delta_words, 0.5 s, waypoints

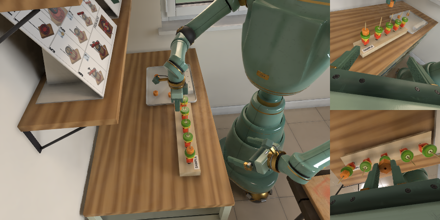R 7 743 738, 0 100 0, 2 0 100, 27. L 232 747 502, -61 45 65, 73 0 68, 110. Camera 1719, -5 72 69, 100 6 0

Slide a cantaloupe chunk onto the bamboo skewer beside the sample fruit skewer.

R right 24 down 2 near 84 cw 10 close 1 L right 0
